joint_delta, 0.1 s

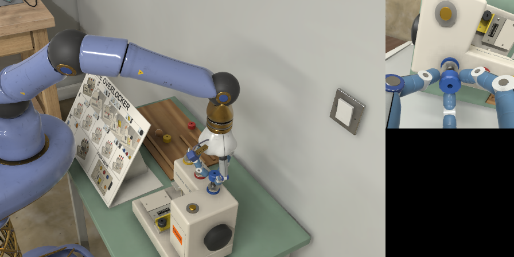R joints 81 46 38 70 -28 72 -108, 343 -488 266, 0 0 -100, 44 90 0, 29, tips 0 -23 145, 19 12 145, -19 11 144. Torso joints 571. Base. Camera -288 -1024 1037, 57 56 -61, 72 -69 4

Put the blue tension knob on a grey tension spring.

R523514547500464512266508t500496502i505502503m495503502 B500500500
